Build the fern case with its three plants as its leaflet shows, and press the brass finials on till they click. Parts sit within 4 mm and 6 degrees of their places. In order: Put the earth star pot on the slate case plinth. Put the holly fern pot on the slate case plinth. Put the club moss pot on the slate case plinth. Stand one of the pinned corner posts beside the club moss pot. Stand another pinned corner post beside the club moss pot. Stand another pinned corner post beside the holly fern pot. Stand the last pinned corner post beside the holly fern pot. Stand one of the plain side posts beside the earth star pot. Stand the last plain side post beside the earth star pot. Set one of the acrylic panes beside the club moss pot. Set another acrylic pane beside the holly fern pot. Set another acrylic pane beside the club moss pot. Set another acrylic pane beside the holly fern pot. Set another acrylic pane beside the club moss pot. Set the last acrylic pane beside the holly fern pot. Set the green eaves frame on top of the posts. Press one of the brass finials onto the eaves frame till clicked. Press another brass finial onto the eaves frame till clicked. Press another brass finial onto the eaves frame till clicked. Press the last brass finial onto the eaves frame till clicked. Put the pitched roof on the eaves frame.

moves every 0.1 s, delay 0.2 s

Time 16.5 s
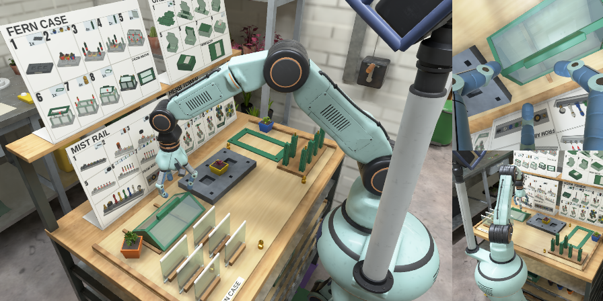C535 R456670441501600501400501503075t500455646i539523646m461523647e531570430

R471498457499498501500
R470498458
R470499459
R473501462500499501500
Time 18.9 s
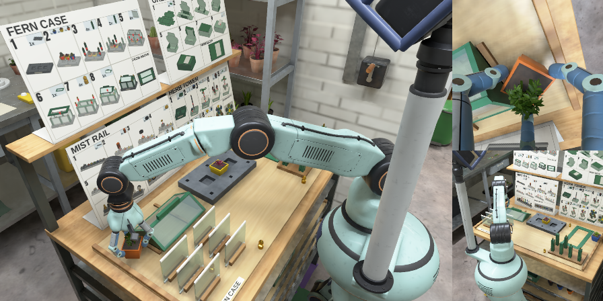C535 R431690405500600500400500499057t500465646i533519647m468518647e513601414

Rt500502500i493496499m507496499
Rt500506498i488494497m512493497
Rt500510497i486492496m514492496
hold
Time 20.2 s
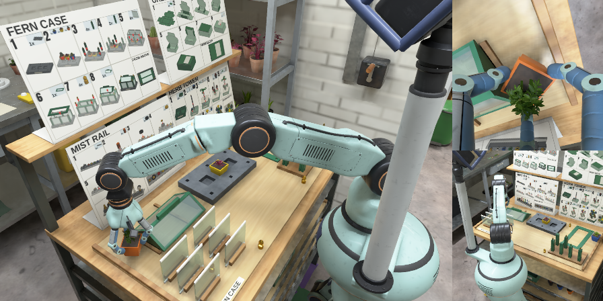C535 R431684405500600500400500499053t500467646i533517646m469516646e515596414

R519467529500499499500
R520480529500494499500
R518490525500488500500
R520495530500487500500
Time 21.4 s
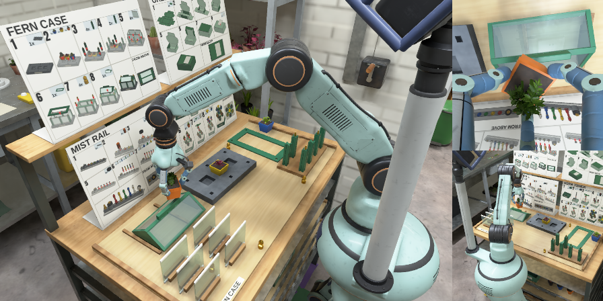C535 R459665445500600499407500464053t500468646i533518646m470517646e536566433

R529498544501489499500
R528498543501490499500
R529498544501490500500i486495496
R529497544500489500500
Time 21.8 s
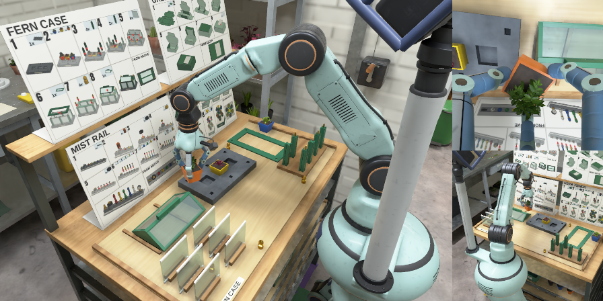C535 R474664466500600499415500447053t500468646i533518646m470517646e546559443

R529497544500489499500
R527497545501489499500
R526497542501489500500
R522498534500487500500
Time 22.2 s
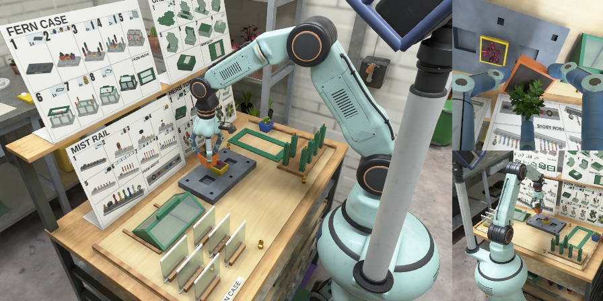C535 R486663486500600499425499434053t500468646i533518646m470517646e552557450

R520500528500486500500
R521510529501490499500
R523521531
R517532524500499500500
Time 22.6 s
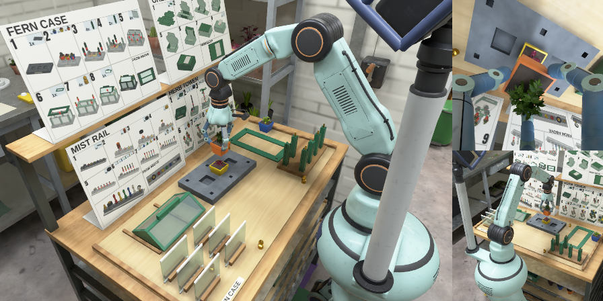C535 R495663499500600499437499422053t500468646i533518646m470517646e555557454

R508537513
R503532505501500500500
R500521500
R500509499
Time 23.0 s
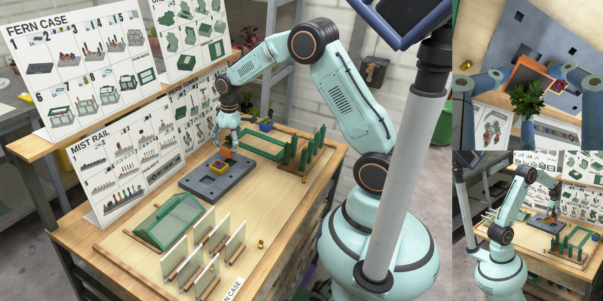C535 R502676509500600499440499420053t500468646i533518646m470517646e554562462

R500503499
hold
hold
R502506500500501500500i485496496m515495496
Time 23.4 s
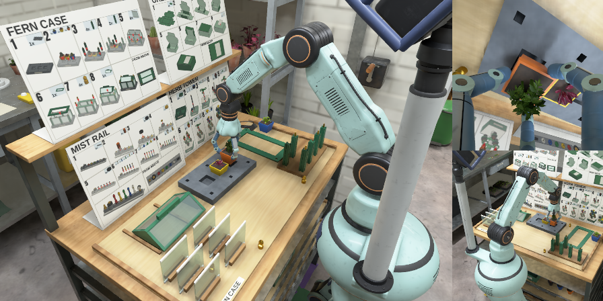C535 R502681509500600500440500420053t500468646i533518646m470517646e552565464

R503512500
R502514500500501501500
R501513499
hold
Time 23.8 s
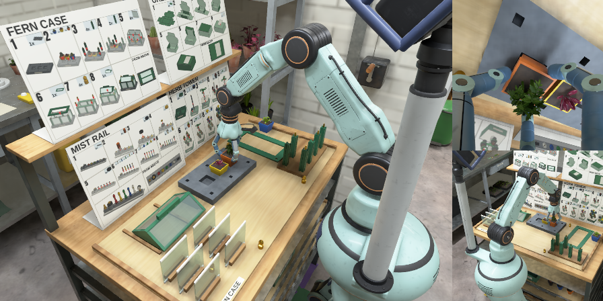C535 R503685509500600500439500421053t500468646i532519646m470517646e552566464

R500502500
R500500500
hold
Rt500504499i489496498m512496497
Rt500501499i496499499m504499499
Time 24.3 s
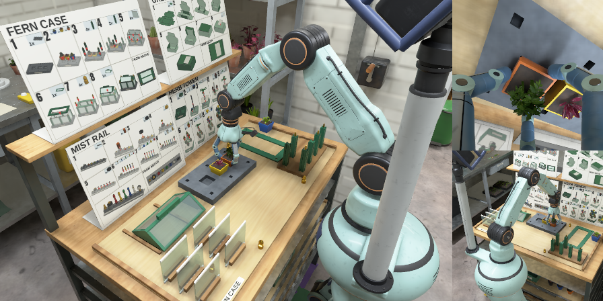C535 R503687509499600500439499421056t500468646i533519647m468518647e551567465

Rt500499500i501501500m499501500
Rt500497500i503502500m497502500
Rt500495500i504502500m496502500
Rt500490501i507504500m493504500
Ri504502500m495503500
Rt500494500i501501500m497502500
hold
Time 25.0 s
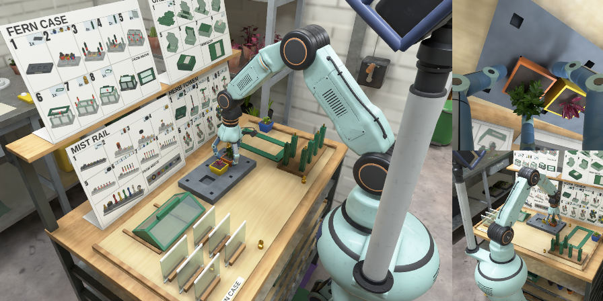C535 R503687509499600500439499421071t500459647i539522647m462522647e551567465

Rt500499500
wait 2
R500491500
R501480500
R502471502
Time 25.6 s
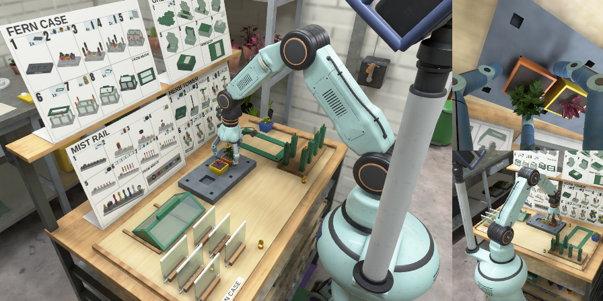C535 R503687509499600500439499421072t500456647i538522647m462522647e551567465

R505467505
R511466516
R517469525499501499500t500498500i501501500m498501500
R516481525499507499500
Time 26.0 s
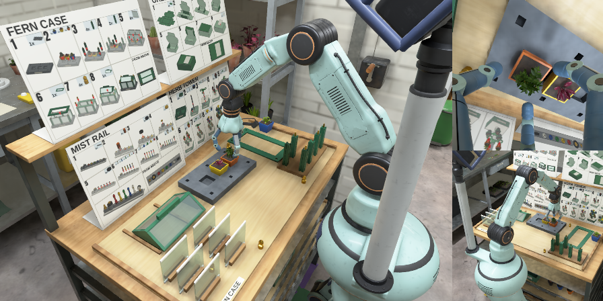C535 R504674511499600500439499421072t500456647i538522647m462522647e557560462

R512494521500514500500
R514501524500518500500i501500500
R518502531500518499500
R523503538500519499500
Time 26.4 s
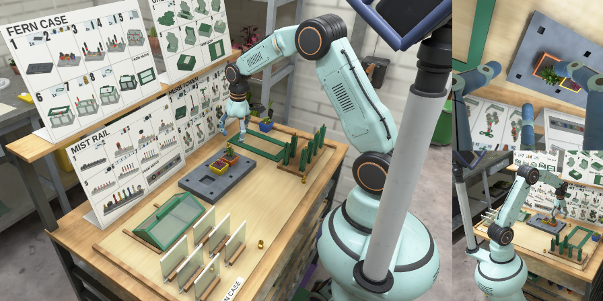C535 R510667520499600499431499428075t500454647i539523647m460523647e560560465

R526505541500519500500
R528504543501518500500
R529503544501518499500
R527502546501519500500
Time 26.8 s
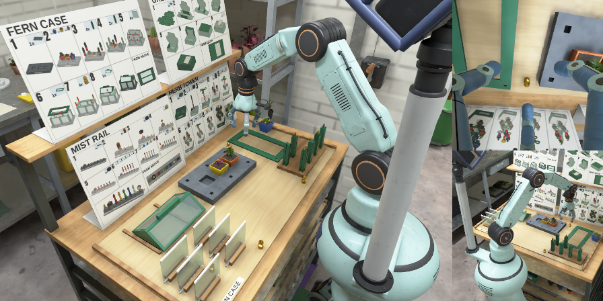C535 R521669538499600499412499453076t500454647i540523647m460523647e564566476

R525501546500519500500
R526501547500518499500
R527502548501518499500
R526502546501519500500
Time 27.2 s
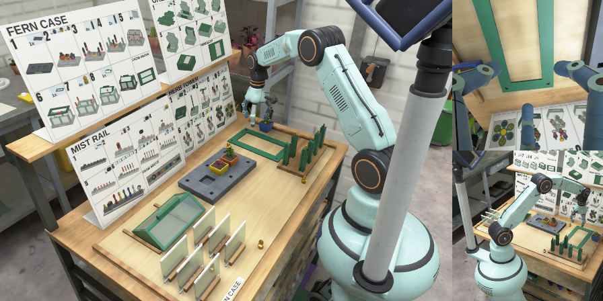C535 R531669556499600499403499477076t500454647i540523647m460523647e567573485

R526503544501518500500
R521508535501514500500
R515513525501510500500
R508516513
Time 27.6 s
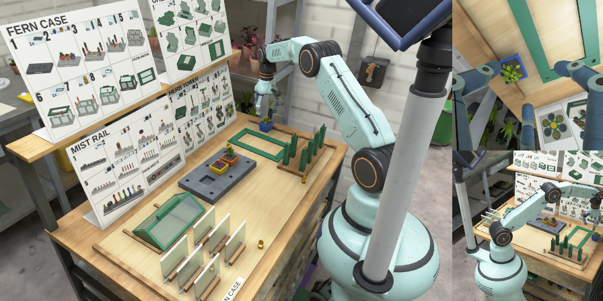C535 R543670576500600499400500504076t500454647i540523647m460523647e571587497

R503516505501502500500
R500510501
R500503500500500500500
hold
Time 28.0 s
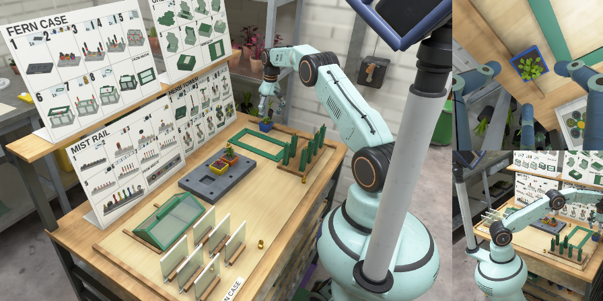C535 R547677583500600500401500514076t500454647i540523647m460523647e573596502

R500500500
R499502500
R497508498
R496515497500501500500
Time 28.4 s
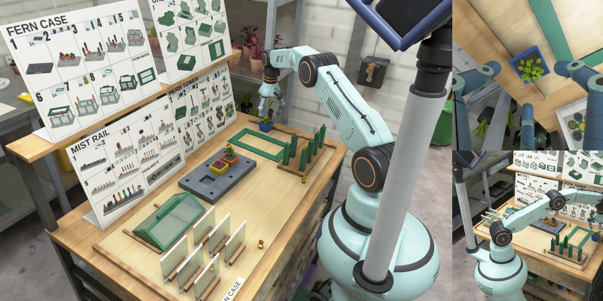C535 R547677583500600500401500514076t500454647i540523647m460523647e573596502

R497522498
R499525499t500505500i496498500m504498500
R500521500
R499515499t500505500i496498500m504498500
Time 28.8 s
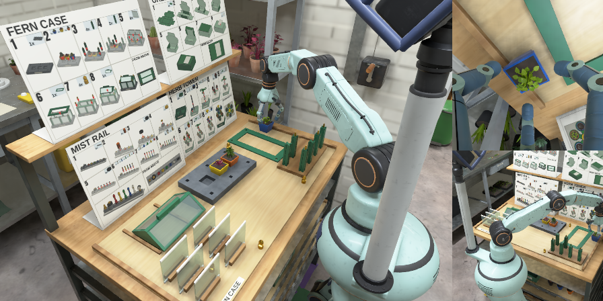C535 R546685582500600499401500515075t500454647i539523647m460523647e572598503

R499508499t500505500i496497500m504497500
Rt500505500i496497500m504497500
Rt500505500i496497500m504497500
Rt500505500i495498500m505498500
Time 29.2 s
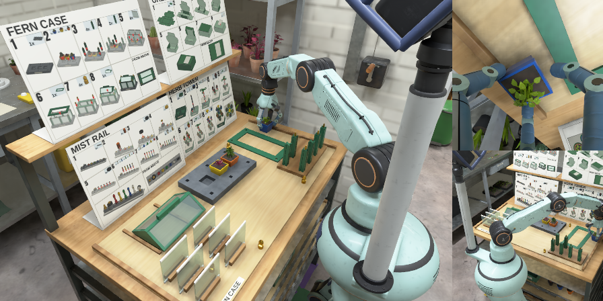C535 R545690582500600500401500515063t500461647i535520647m465520647e572601504

Rt500499500i495498500m500501500
Rt500499500i495498500
Ri496497500m499499500
Ri496497500
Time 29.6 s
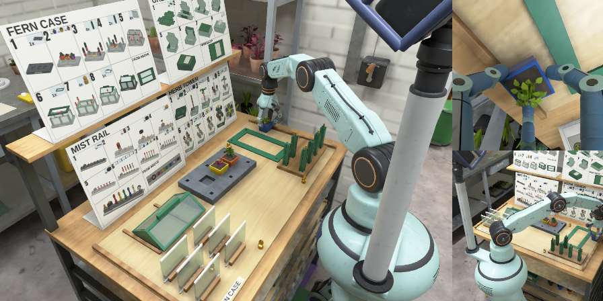C535 R545690582500600500401500515057t500463647i529517647m467521647e572601504

Rt500504499i497498499m504497499
Rt500508498i493496497m509495498
Rt500511497i489494495m514492496
Ri489494495
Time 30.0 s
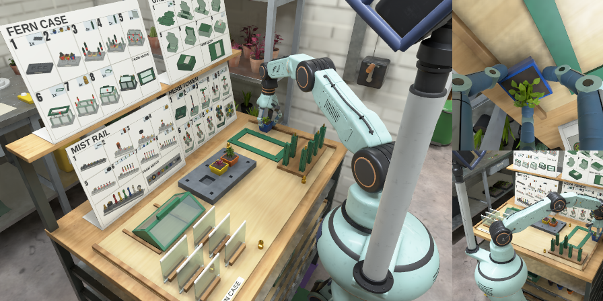C535 R545690582500600500401500515054t500463647i526515647m466519647e572601504

hold
hold
R500490500i490495497
R499479498
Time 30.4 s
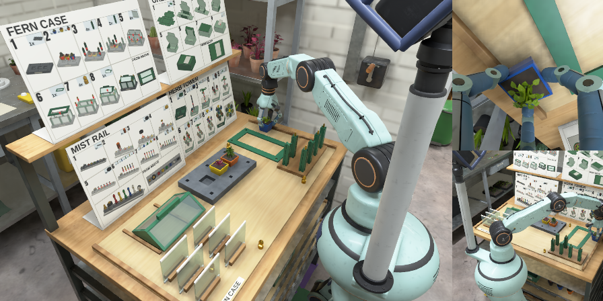C535 R545690582500600500401500515052t500465646i525514645m468519646e572601504

R496468493
R491462486
R484464475
R478473465
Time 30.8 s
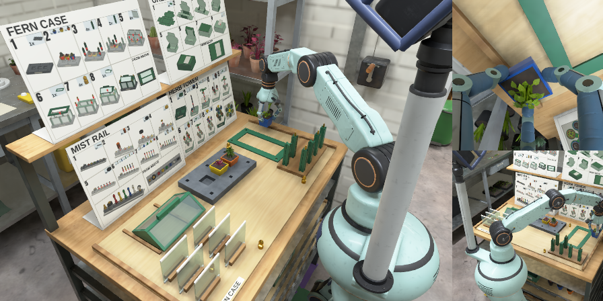C535 R544680580500600500401500515052t500465646i525514646m468519646e572596501

R474481459
R473488457500499499500
R471491457
R470492456
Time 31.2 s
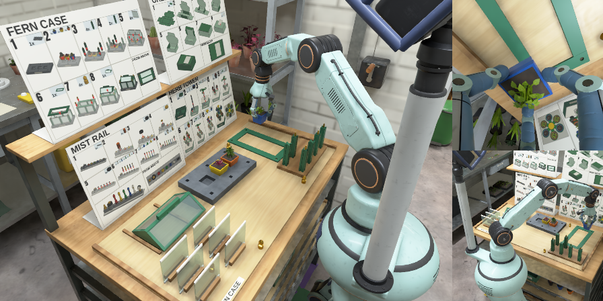C535 R533669562500600501401500514052t500465646i525514646m468519646e567576488

R471492457
R472492457
R472492458
R471491457
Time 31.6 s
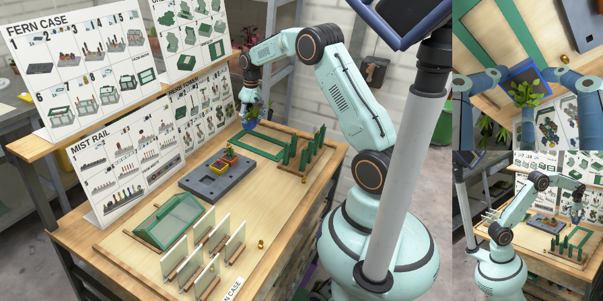C535 R520666543501600501401500514052t500465646i525514646m468519646e563567476

R472492456499499501500
R473493456
R473491456
R472489457
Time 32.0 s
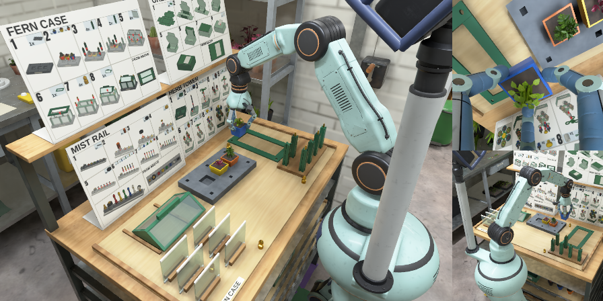C535 R508662524500600501401500513052t500465646i525514646m468519646e560561465

R472490456
R472491456
R473491457499499500500m512491496
R474492458
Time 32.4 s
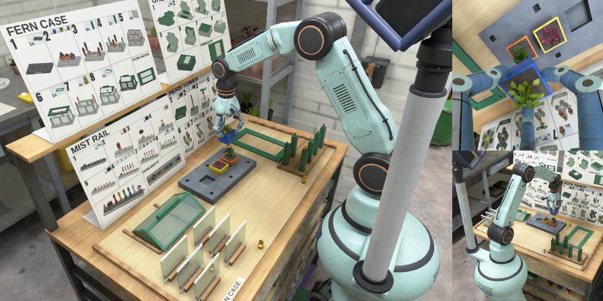C535 R496658504500600501401500513052t500465646i525514646m468519646e557557455

R472501459
R472512462
R478528472
R487540482
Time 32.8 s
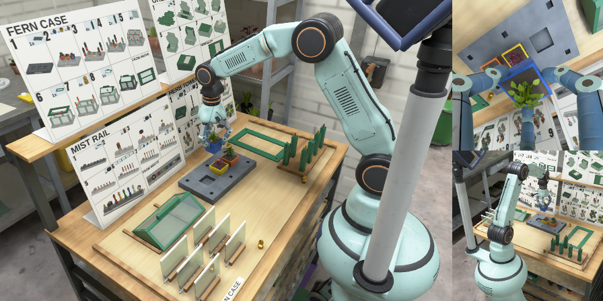C535 R484659486500600500401500512051t500465646i524514646m467519646e552557449

R495546491
R500543497
R502534499t500510497i492494497
R502521500
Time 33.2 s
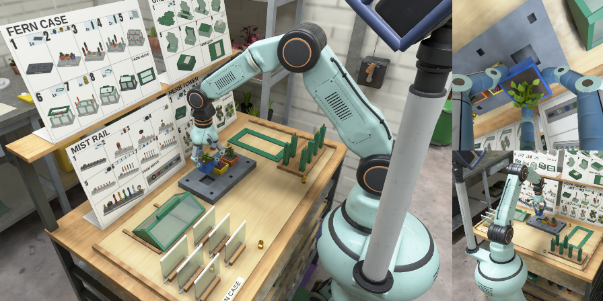C535 R481677481500600500401500512051t500465646i524514646m467519646e544564450

R501510500
hold
hold
hold
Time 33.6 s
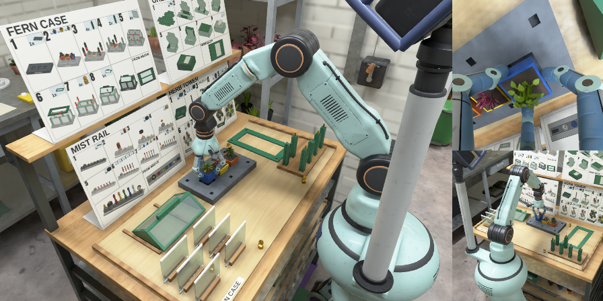C535 R481683481500600500401500512051t500465646i525514646m468519646e542566451

R500504499
R500509499501501499500
R501511499
R501510500
hold
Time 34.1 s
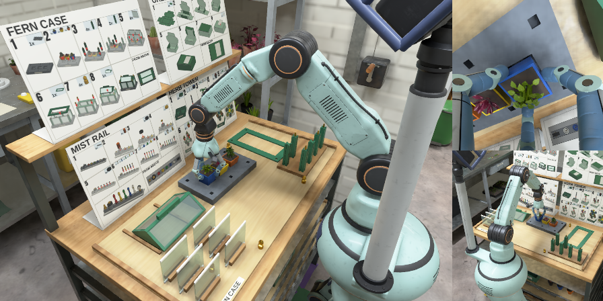C535 R481685481501600500401501513051t500465646i525514646m468519646e541567451

Ri491496497
R500500500
hold
Rt500507498i493496498m509493497
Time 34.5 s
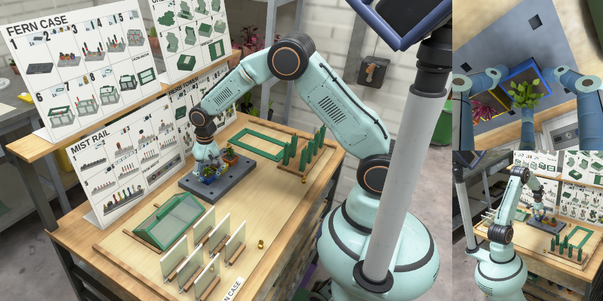C535 R482687481501600501401501513051t500465646i525514646m468519646e540568452

Rt500502499i498499499m503498499
Rt500499500i501500500m499501500
Rt500497500i503502500m498501500
Rt500495500i504502500m496502500
Rt500491500i512507500m493504500
Rt500495500m495503500
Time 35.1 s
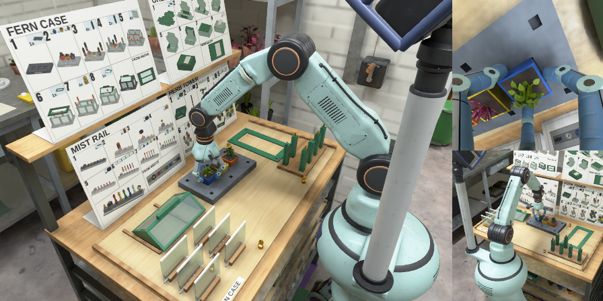C535 R482687481501600501401501513057t500462646i527515646m466520646e540568452

Rm499500500
Rm501499500
hold
hold
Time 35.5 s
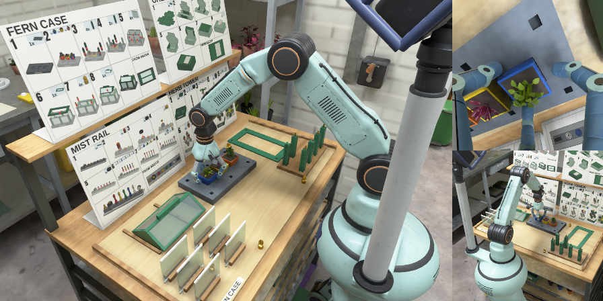C535 R482687481501600501401501513072t500456646i538522646m461522646e540568452

R500490500
R500479500
R502471501
R507469502t500506500i495497500m505497500
R517470507500498500500t500512500i490494500m510494500
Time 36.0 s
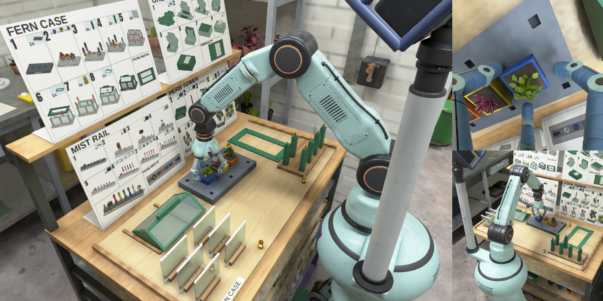C535 R482682481501600501401501513072t500456646i538522646m462522646e543564450

R527475513500495500500t500512500m510494500
R536483518499492500500t500504500i497498500m503498500
R540491522499490499500t500503499i495497499m505497498
R543494523500490499500t500503500i497498500m504498500
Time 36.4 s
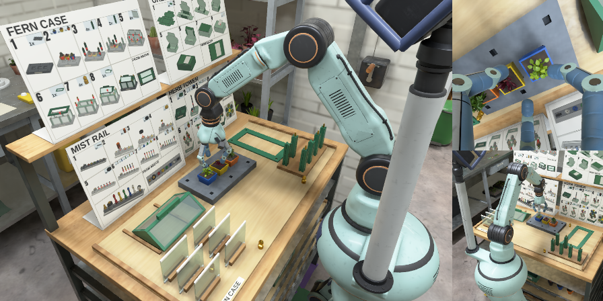C535 R489671484500600501400500510053t500466646i530517646m470517647e551558449

R545493522500490500500i497498501
R547491522500490500500t500500501i499500500m501500500
R548491523500490499500t500505499i493496498m506497498
R548492524500491499500t500502500i497499500m502499500
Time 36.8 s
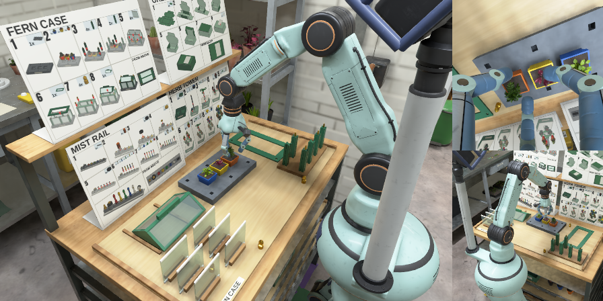C535 R509666495499600500400499493044t500470646i527515646m474515646e565551451

R548494523501491499500t500505498i494497498m506496498
R548494522501491499500t500498500i502501501m498501501
R548493523500490499500t500498501
R547493523500490499500
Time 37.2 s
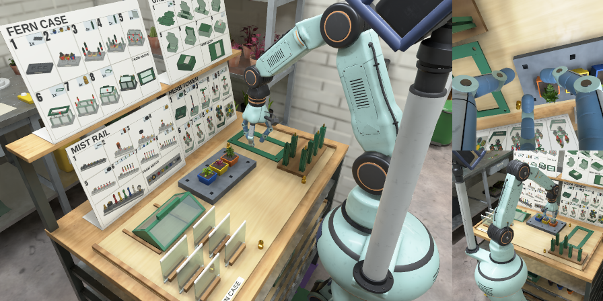C535 R531663505500600500402500478034t500474645i521513645m479512645e575547452

R548493524500491499500i502501501m498501501
R548494524500491499500
R547495523500491499500
R540501520501492499500
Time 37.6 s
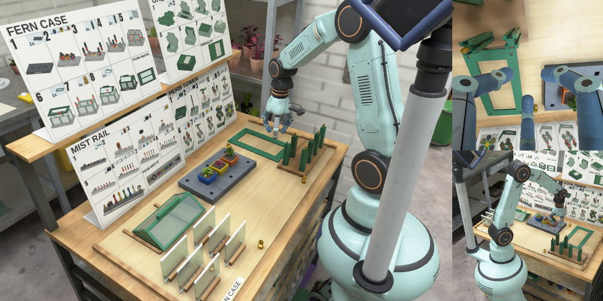C535 R549660514499600500406499466041t500471647i524514646m475514646e581546453

R530508516501494499500
R516515509
R505516502500499500500
R500511499
